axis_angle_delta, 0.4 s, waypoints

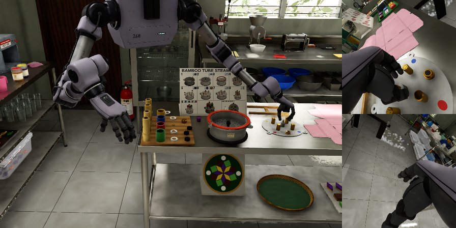R 480 -310 332, 0 0 -100, 82 57 0, 96, tips 15 -12 123, 26 105 124, 5 106 125, -16 106 122, -40 102 103. L 297 720 70, 0 0 -100, -44 -90 0, 34, tips 15 -22 124, 23 -72 125, 5 -71 125, -11 -40 66, -27 -38 59. Base. Camera 1320 -565 806, -79 43 -43, 48 88 0

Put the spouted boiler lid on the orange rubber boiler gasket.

right position: 0.0 0.0 0.0; rotation: -0.91 -0.40 -0.12 0.1; thumb: 0.0 0.0 0.0; index: 0.0 0.0 0.0; ring: 0.0 0.0 0.0
left position: -2.1 1.5 0.1; rotation: 0.50 -0.31 -0.81 0.3; gripper: 3.4; thumb: 0.0 0.0 0.0; index: 0.0 0.0 0.0; middle: 0.0 0.0 0.0; ring: 0.0 0.0 0.0; little: -0.1 0.0 -0.1
base: 0.0 0.0 0.0
